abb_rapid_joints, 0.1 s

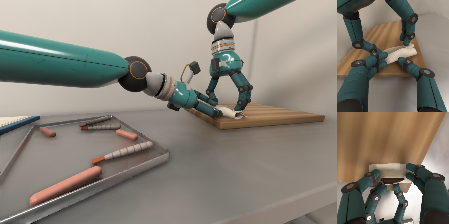R joints 135 79 -112 100 109 -82 -154, 500 -314 897, -10 -11 -99, -96 -26 13, 58, tips 0 -38 146, 12 36 146, -12 37 147. L joints 103 27 -77 86 90 -17 60, 497 -265 889, 9 -92 -38, -96 3 -29, 22, tips 0 20 146, 12 -19 147, -12 -20 147. Torso joints 382. Base. Head -18 12. Camera 184 -29 960, 93 -30 -21, -31 -95 0
T_ROB_R: MoveAbsJ [134.8,79.2,-111.6,100.4,108.7,-82.3,-154.0], vmax, fine, tool0;
T_ROB_R: g_MoveTo 57.5;
T_ROB_R: Set_thumb [0.0,-38.0,145.7];
T_ROB_R: Set_index [11.5,36.4,146.4];
T_ROB_R: Set_middle [-11.5,36.9,146.8];
T_ROB_L: MoveAbsJ [102.9,27.0,-77.3,86.0,89.9,-16.8,60.3], vmax, fine, tool0;
T_ROB_L: g_MoveTo 22.2;
T_ROB_L: Set_thumb [0.0,19.8,145.9];
T_ROB_L: Set_index [11.5,-18.8,146.9];
T_ROB_L: Set_middle [-11.5,-20.1,146.6];
Set_torso [382.4];
Set_base [0.0,0.0,0.0];
Set_head [-17.9,12.0];

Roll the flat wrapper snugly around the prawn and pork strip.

T_ROB_R: g_MoveTo 57.9;
T_ROB_R: Set_thumb [0.0,-38.3,145.7];
T_ROB_R: Set_index [11.5,36.8,146.4];
T_ROB_R: Set_middle [-11.5,37.0,146.8];
T_ROB_L: MoveAbsJ [102.3,27.0,-76.3,85.8,92.0,-17.7,54.1], vmax, fine, tool0;
T_ROB_L: g_MoveTo 13.2;
T_ROB_L: Set_thumb [0.0,15.0,145.9];
T_ROB_L: Set_index [11.5,-14.1,146.9];
T_ROB_L: Set_middle [-11.5,-15.1,146.6];
Set_base [0.1,-0.1,0.0];
